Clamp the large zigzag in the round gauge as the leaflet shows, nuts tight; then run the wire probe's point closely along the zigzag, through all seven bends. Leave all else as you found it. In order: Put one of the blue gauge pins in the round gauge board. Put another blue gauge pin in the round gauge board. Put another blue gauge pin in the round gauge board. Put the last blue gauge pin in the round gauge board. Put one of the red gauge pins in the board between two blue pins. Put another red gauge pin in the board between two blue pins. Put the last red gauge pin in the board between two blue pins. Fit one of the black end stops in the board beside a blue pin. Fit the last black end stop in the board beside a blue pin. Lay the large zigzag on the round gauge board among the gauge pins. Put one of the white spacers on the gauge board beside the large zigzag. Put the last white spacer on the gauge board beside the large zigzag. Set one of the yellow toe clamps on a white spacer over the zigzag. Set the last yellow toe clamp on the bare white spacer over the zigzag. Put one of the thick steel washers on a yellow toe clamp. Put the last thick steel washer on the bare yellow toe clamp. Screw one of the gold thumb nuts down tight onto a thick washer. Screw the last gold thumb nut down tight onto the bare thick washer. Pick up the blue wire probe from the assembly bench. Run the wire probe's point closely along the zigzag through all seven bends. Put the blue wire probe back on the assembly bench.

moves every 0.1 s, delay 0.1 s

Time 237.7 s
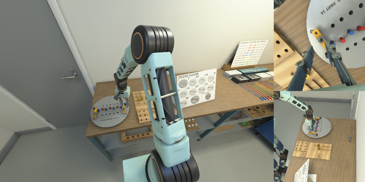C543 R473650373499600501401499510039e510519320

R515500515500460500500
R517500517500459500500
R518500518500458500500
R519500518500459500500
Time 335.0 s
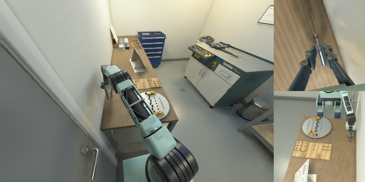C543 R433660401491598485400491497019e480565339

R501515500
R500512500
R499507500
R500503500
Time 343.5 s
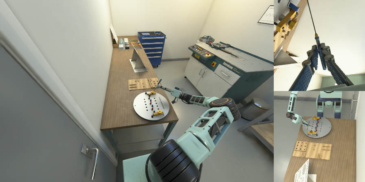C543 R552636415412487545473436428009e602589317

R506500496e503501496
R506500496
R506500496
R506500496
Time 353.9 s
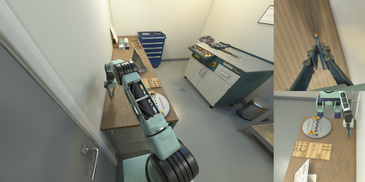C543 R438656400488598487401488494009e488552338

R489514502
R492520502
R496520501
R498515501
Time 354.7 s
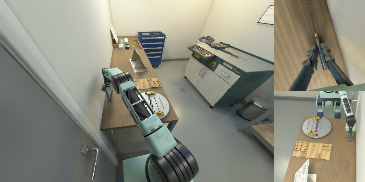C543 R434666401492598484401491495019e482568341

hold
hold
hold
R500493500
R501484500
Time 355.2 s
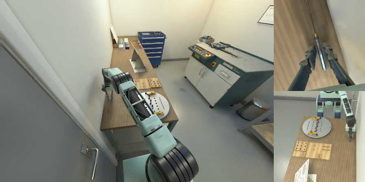C543 R434666401492598484401491495020e482568341

R501471498
R503462495
R507458489
R511458484500500500539
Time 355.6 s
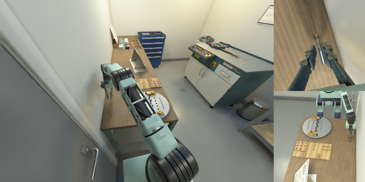C543 R434655400491598485401490494020e483560339

R512462482
R511467483
R508476487
R505485492
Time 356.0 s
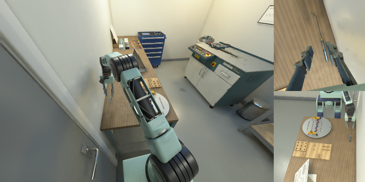C543 R439638393491599486401490494046e488541331

R502493496
hold
hold
hold
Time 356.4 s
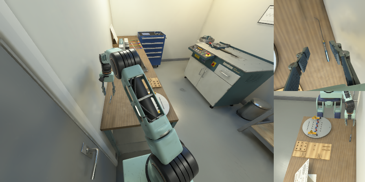C543 R440634390491599485401491494059e489538329

hold
hold
hold
hold
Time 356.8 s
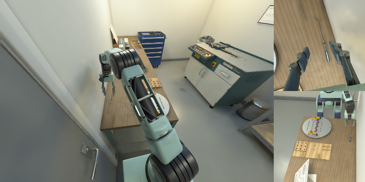C543 R440634390492598485401491494059e489538329

hold
hold
hold
hold
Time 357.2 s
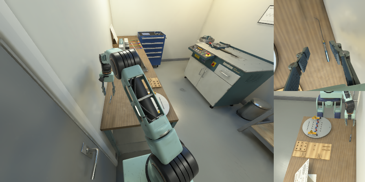C543 R440634390492598485401491494059e489538329

done
